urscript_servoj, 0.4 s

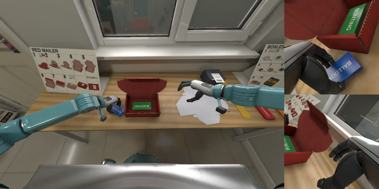R joints 124 74 -146 123 11 -5 80, 458 -229 891, 17 34 -93, 77 54 34, 60, tips 15 9 124, 21 84 125, 4 84 125. L joints 43 53 -65 118 32 -53 33, 442 170 763, 0 0 -100, -84 54 0, 47, tips 15 -14 124, 21 -76 125, 4 -77 125. Torso joints 263. Base. Head 0 54. Camera 159 0 1307, 58 0 -81, 0 -100 0
servoj([2.1687, 1.2849, -2.5543, 2.1519, 0.1973, -0.0802, 1.3888]) # right
rq_move(96) # right
set_thumb([0.015, 0.009, 0.124]) # right
set_index([0.021, 0.084, 0.125]) # right
set_middle([0.004, 0.084, 0.125]) # right
servoj([0.7514, 0.9203, -1.1261, 2.0569, 0.5666, -0.9233, 0.5837]) # left
rq_move(130) # left
set_thumb([0.015, -0.014, 0.124]) # left
set_index([0.021, -0.076, 0.125]) # left
set_middle([0.004, -0.077, 0.125]) # left
set_torso([0.263])
set_base([0.000, 0.000, 0.0000])
set_head([-0.0016, 0.9480])

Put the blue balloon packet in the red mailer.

servoj([2.1673, 1.2840, -2.5529, 2.1511, 0.1973, -0.0803, 1.3893]) # right
rq_move(95) # right
servoj([0.8298, 0.9800, -1.0728, 2.1762, 0.6878, -1.0306, 0.5808]) # left
rq_move(170) # left
set_thumb([0.015, -0.028, 0.122]) # left
set_index([0.020, -0.066, 0.124]) # left
set_middle([0.004, -0.071, 0.124]) # left
